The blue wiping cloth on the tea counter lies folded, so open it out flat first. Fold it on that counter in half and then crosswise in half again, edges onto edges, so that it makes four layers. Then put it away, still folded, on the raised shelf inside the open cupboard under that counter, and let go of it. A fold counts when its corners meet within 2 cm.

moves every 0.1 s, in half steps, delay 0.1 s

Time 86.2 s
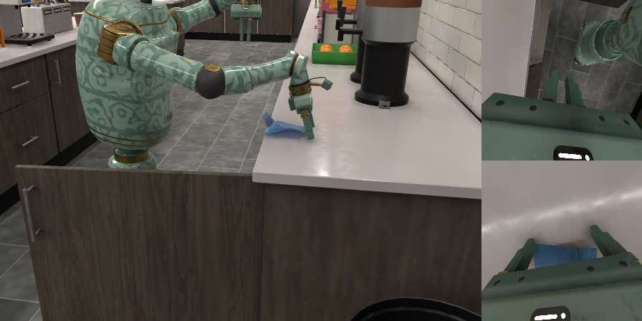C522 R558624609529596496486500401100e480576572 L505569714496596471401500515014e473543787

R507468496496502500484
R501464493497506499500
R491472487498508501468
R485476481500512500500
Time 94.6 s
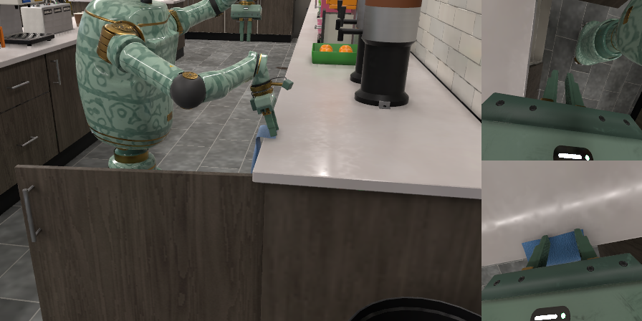C522 R529624607530595496484501401046e467577552 L505570714496596471401500515014e473543787

hold
hold
hold
hold
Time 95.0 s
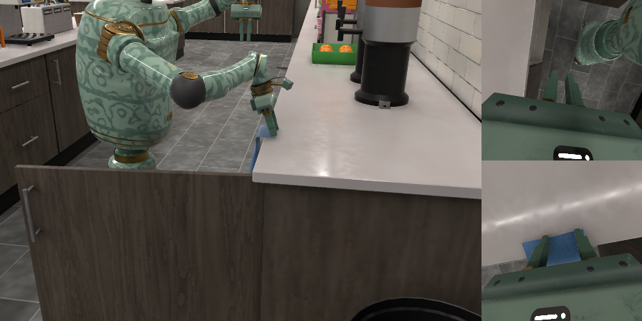C522 R529624607530595496484501401046e467577552 L505570714496596471401500515014e473543787

hold
hold
hold
hold
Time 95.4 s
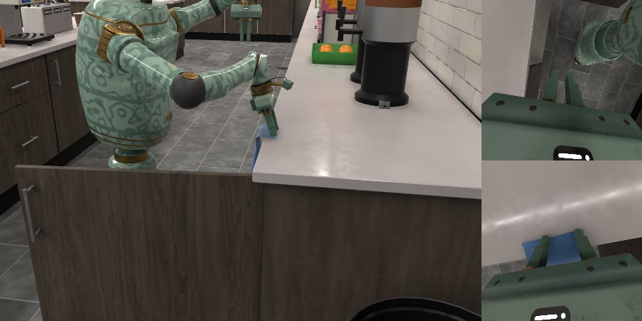C522 R529624607530595496484501401046e467577552 L505570714496596471401500515014e473543787

hold
hold
hold
hold
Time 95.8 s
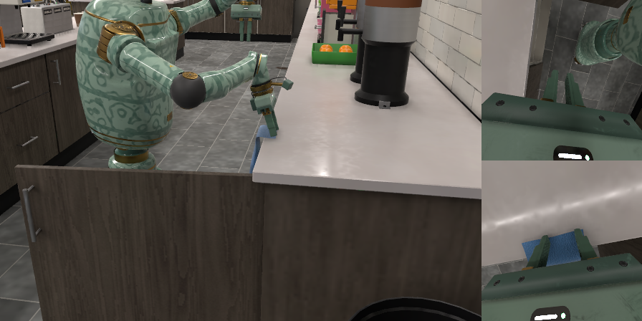C522 R529624607530595496484501401046e467577552 L505570714496596471401500515014e473543787

hold
hold
hold
hold
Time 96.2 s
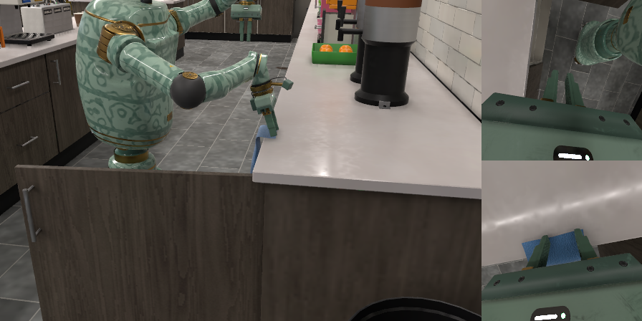C522 R529624607530595496484501401046e467577552 L505570714496596471401500515014e473543787

hold
R500506500
R520506496
R544506489
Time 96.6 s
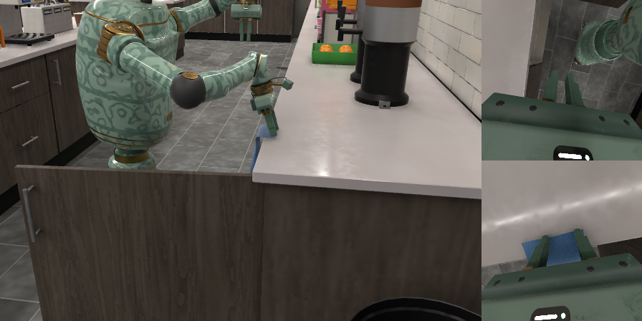C522 R529624607530595496484501401046e467577552 L505569714496596471401500515014e473543787

R558506484
R560506485
R560506485500500500500
R560506485
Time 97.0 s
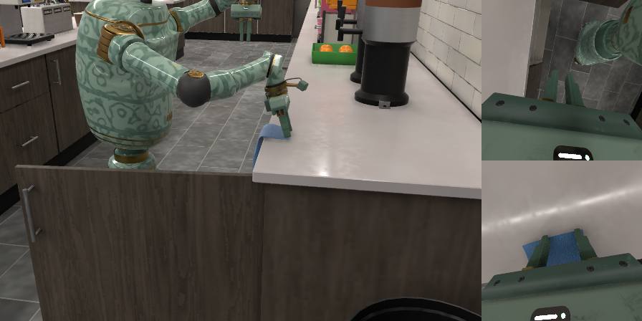C522 R541624604529596496484501401046e471577557 L505569714496596471401500515014e473543787

R560506485500500500500
R562506484
R562506484
R562506484499500498500
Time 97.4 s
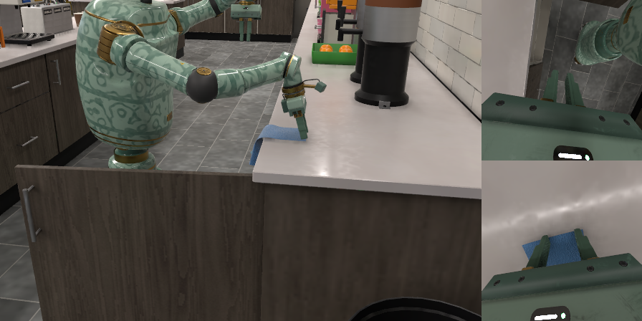C522 R553624601528596496484501401046e476576564 L505569714496596471401500515014e473543787

R560506485
R562506484
R562506484499500498500
R558506484
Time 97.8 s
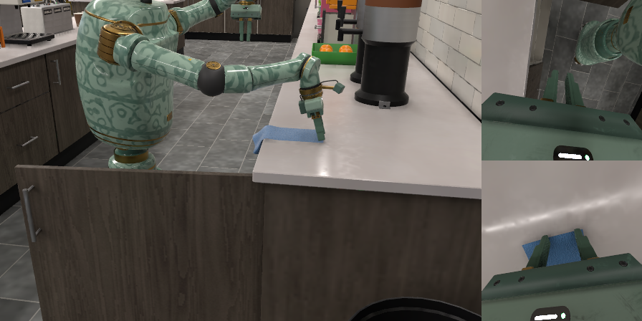C522 R566624598528596496484500401046e482574574 L505569714496596471401500515014e473543787

R538506491
hold
hold
hold
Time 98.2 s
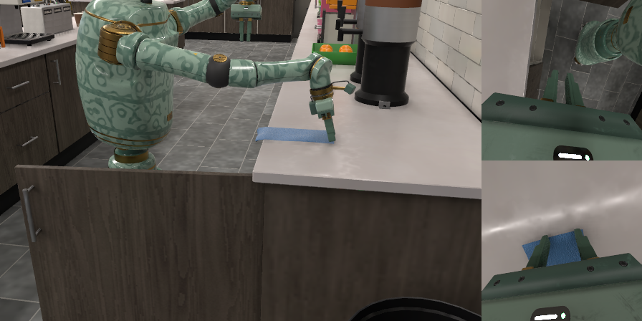C522 R572624597528596496484500401046e486571584 L505569714496596471401500515014e473543787

hold
hold
hold
hold
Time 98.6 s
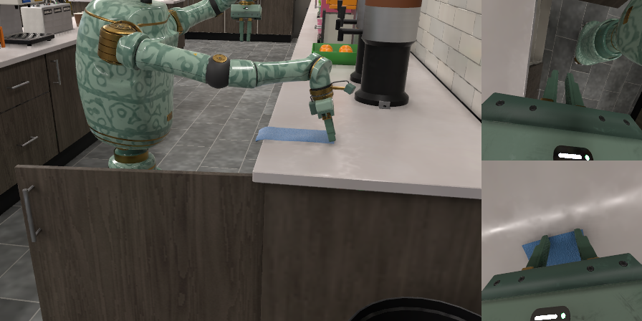C522 R572624597528596496484500401046e486571584 L505569714496596471401500515014e473543787

hold
hold
hold
hold
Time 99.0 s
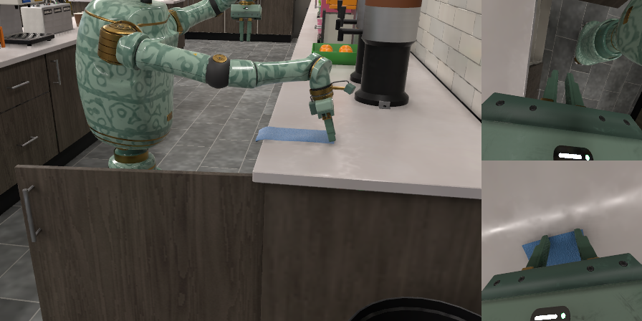C522 R572624597528596496484500401046e486571584 L505569714496596471401500515014e473543787

hold
R489476501
R477454504498498501500
R469454506492488498500
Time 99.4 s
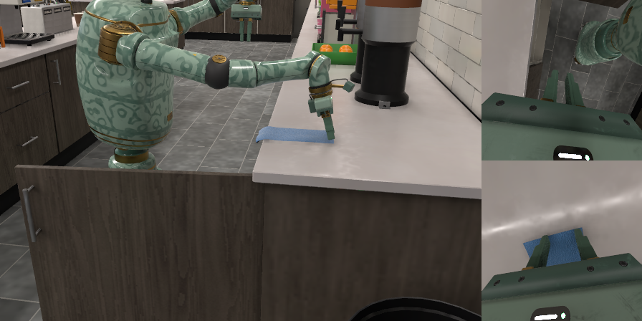C522 R571621597528596495484500401046e485571582 L506570714496596471401500515014e473543787

R460472510486476496503
R457488512482470496500
R457494512481470494500
R455496513481468494500
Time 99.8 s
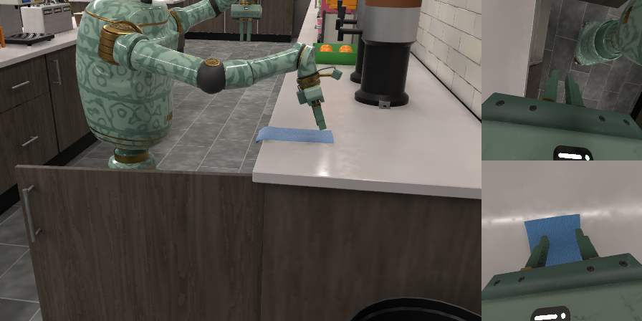C522 R563616599532594490501489401049e481572572 L505569714496596471401500515014e473543787

R453496514480468497500
R455496513480468497500
R456494515482468496503
R456494515481468494500
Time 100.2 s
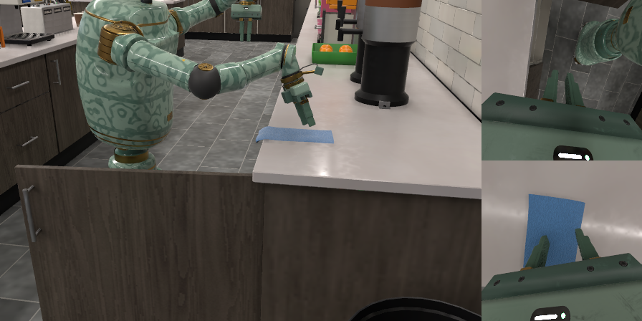C522 R553615602539591485523475406049e477574564 L505570714496596471401500515014e473543787

R456496515479468495500
R456496515479468495500
R456494515480468497503
R456494515482468496500
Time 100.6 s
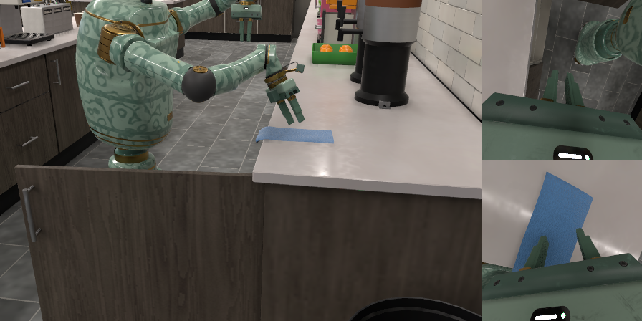C522 R544614606546587482543461419055e473574559 L505570714496596471401500515014e473543787

R456494515481468494500
R457496517481470494500
R457496517479470495500
R457496517480468497500
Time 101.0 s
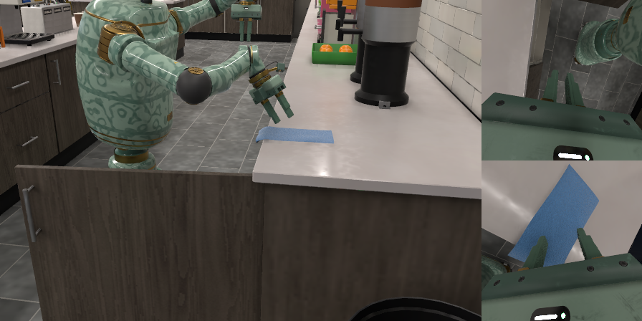C522 R535613609554582482558448437055e470575555 L505570713496596471401500515014e473543787

R456494515482468496503
R456494515482470496500
R457496517481470494504
R459496516481468494500
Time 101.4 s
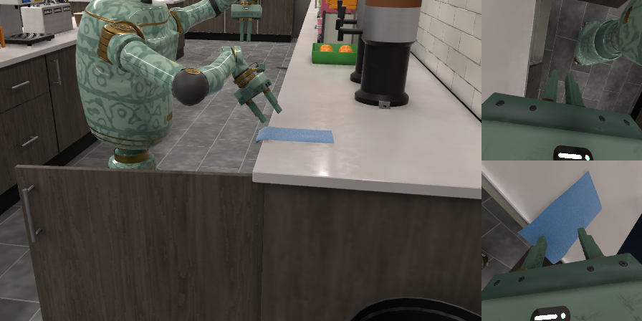C522 R525612612561578484568439460059e468575553 L505569713496596471401500515014e473543787

R459500516481468494500
R462506514482472492500
R468514513483478489500
R475522509487488480500e491526500
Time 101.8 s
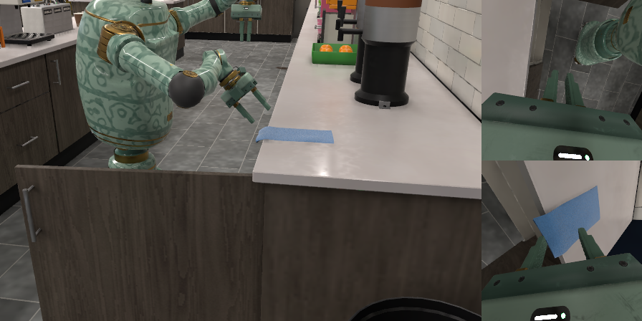C522 R517613616568572488570431484059e466576551 L505570713496596471401500515014e473543787

R481530506492496468500e486540503
R483536502493498463500
R485540501493500463500
R485542501496500463500
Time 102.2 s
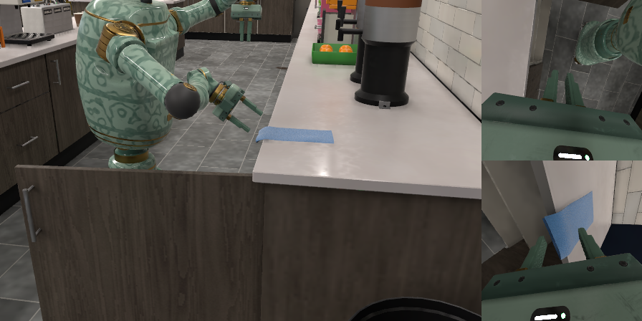C522 R513620617583554486553416492059e463584552 L505569713496596471401500515014e473543787

R486538503495500466500
R490522503496500477500
hold
R500500500
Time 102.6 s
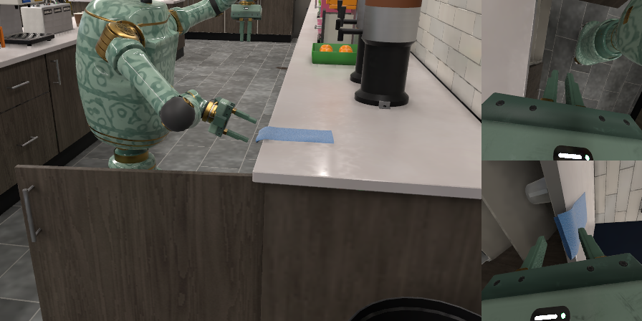C522 R511626617592536485535407494059e459593554 L505570713496596471401500515014e473543787

hold
R499500498
hold
R506502499500500500494
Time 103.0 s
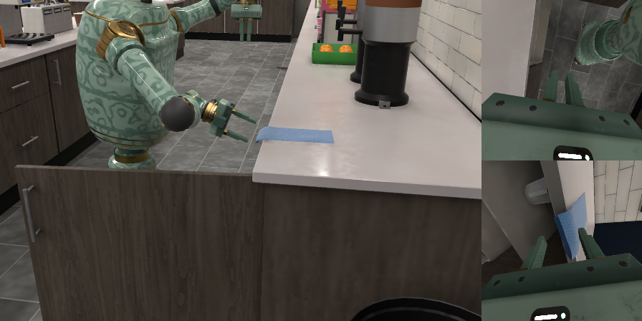C522 R511626617592536485535407494059e459593554 L505570713496596471401500515014e473543787

R519506497
R528506496501498502497e515478499
R529504495501498502500e518476499
R531502494e514478501
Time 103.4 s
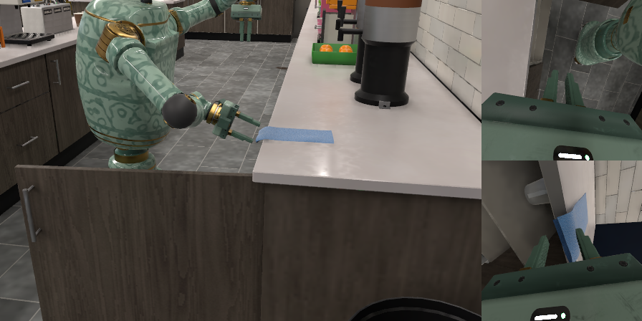C522 R515627617592536485536407494050e461591554 L505570714496596471401500515014e473543787

R531500494
R528494496
R521490497
R512486498
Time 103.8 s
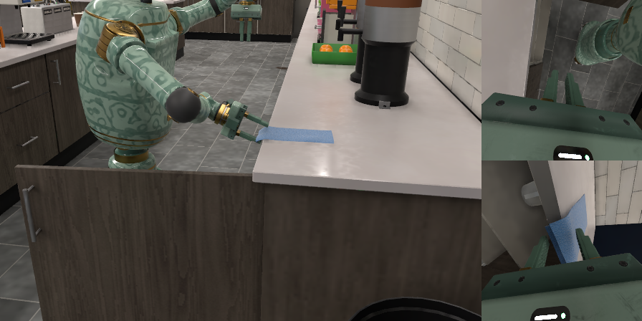C522 R522627616592536485536407495050e463587554 L505570713496596471401500515014e473543787

R502480499
R494476501
R494474501
R496482500
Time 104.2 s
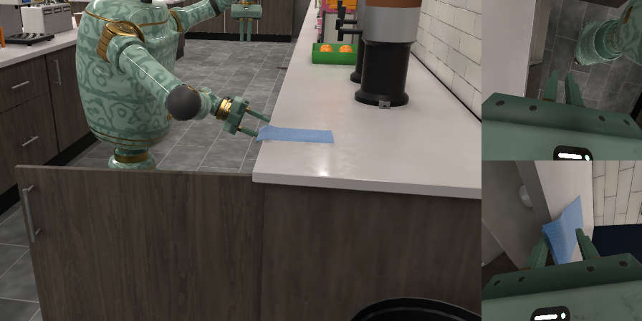C522 R522623616592536486536407495050e464586553 L505570713496596471401500515014e473543787

R497490499
hold
hold
R498500501
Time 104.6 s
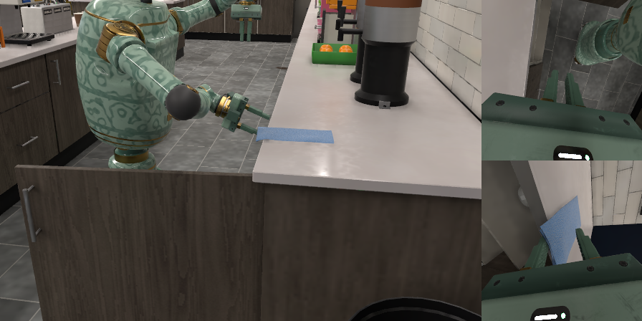C522 R522621615592537485536407495050e463585553 L505570713496596471401500515014e473543787

R496502502500500500476
R495506503
R492508502502500499469
R492510502
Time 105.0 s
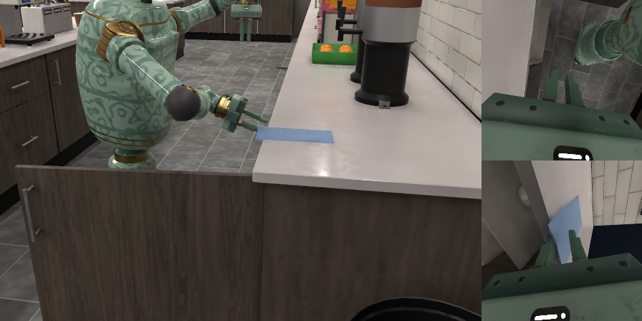C522 R521622616592536486536407494003e463586553 L505570714496596471401500515014e473543787

R494506501
R496502500
R497498499e505496502
Re505496502
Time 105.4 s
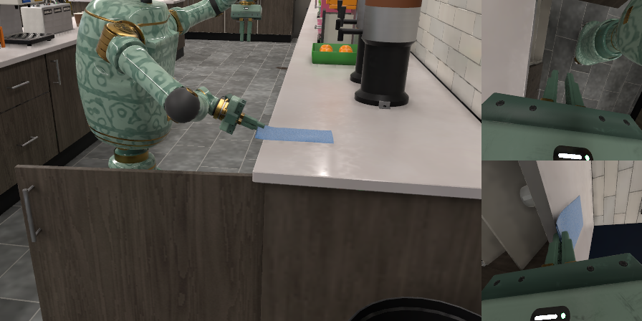C522 R520623616592536486536407494003e463587553 L505570714496596471401500515014e473543787

hold
R498498501
hold
hold
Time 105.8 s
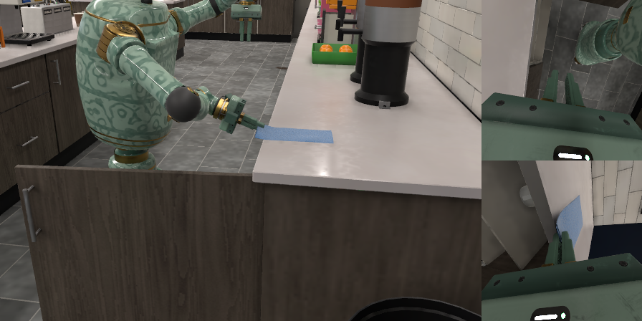C522 R520623616592536486536407494003e463587553 L505569714496596471401500515014e473543787

hold
R508480498500502509500
R516462496501502518500
R524454494503500526500
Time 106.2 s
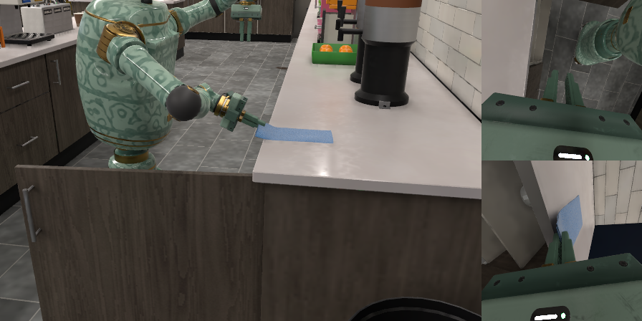C522 R521620616590540485540408493003e464586553 L505570713496596471401500515014e473543787

R531456494505500529500e518436490
R536454494505500534500
R538456495506500536500
R540462494507500537500
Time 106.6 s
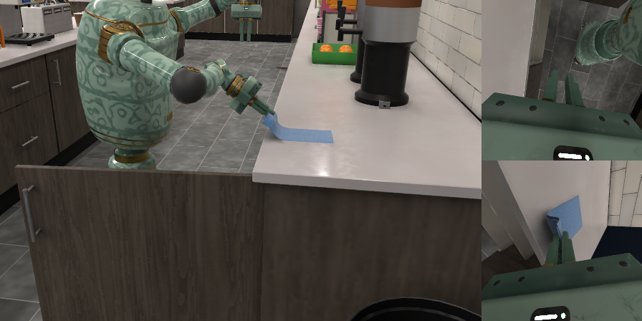C522 R528611614579560486559420491003e467573551 L505570713496596471401500515014e473543787

R543470495507500537500
R546480493506500536500
R550488491506500536500
R550494491506500536500
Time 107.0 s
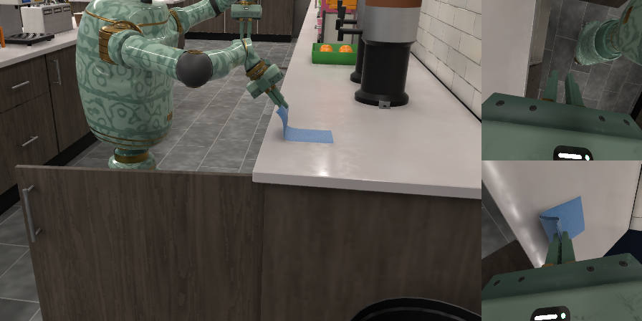C522 R538606613560579489578439488003e471563553 L505570714496596471401500515014e473543787

R550496491508500535500
R548504492507500530500
R548510492505500527500
R545522491502500520500
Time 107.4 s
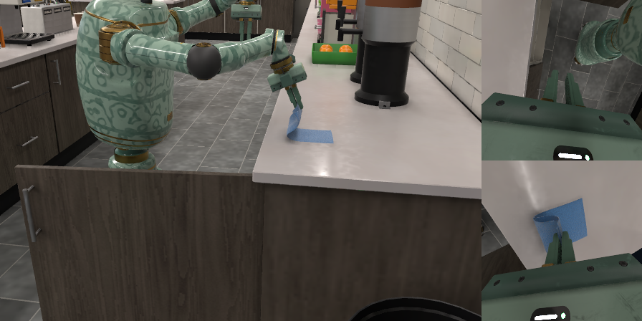C522 R549606611538592494591461485003e477560561 L505570713496596471401500515014e473543787

R544530492500500513500
R541536491501502511500
R538536491501502511500
R530536493502500508500
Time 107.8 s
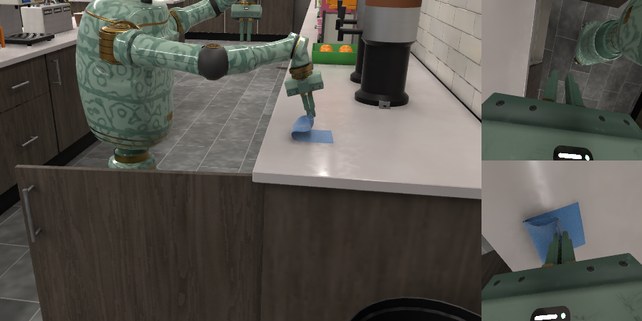C522 R558613609527596495595473484003e482562570 L505570713496596471401500515014e473543787

R525532496500500504500
R522532495499500503500
R519530497500500504500
R510520497
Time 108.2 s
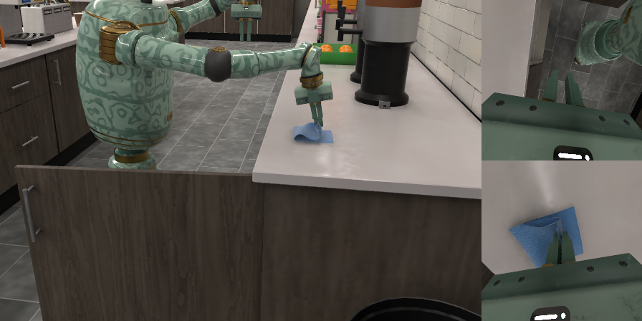C522 R564620608522597496596478484003e485565579 L505570714496596471401500515014e473543787

hold
R499500498
hold
hold
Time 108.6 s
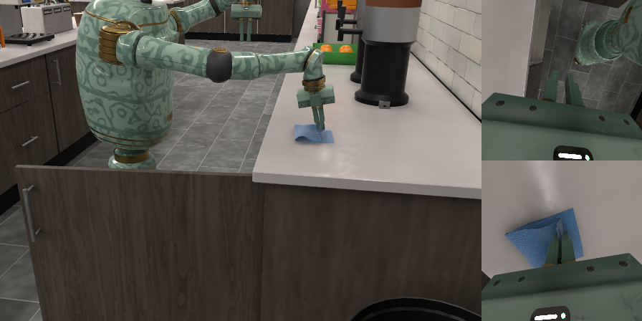C522 R565621608521598497596478484003e486566582 L505569713496596471401500515014e473543787

R500498500499500498510
R502498499499500498518
R504496498499500498500
R508496498500500496519
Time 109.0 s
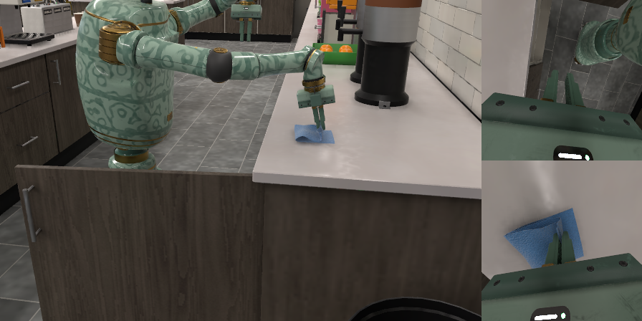C522 R565621608522597496596478484003e486566582 L505570713496596471401500515014e473543787

R519494497497500486500
R528492496496500477500
R528482496496500475500
R522470495497500479500
